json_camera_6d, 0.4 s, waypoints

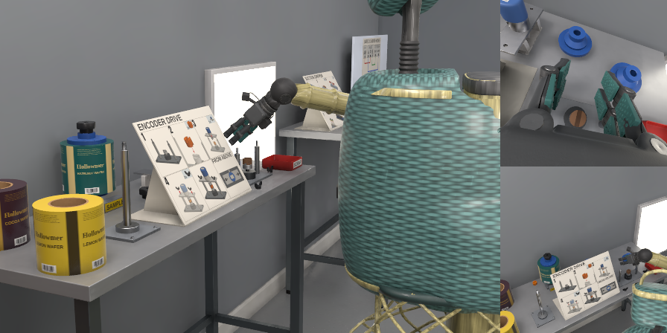R -50 -104 2258, -68 59 44, 42 -18 89, 50. Camera 519, 0 -98 -21
{"arm": {"position": [-0.050, -0.104, 2.258], "rotation": [-0.601, -0.789, 0.130, 0.423, -0.176, 0.889], "gripper": 0.050}}

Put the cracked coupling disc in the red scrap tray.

{"arm": {"position": [0.001, -0.069, 2.252], "rotation": [-0.419, -0.855, 0.305, 0.748, -0.135, 0.650], "gripper": 0.050}}
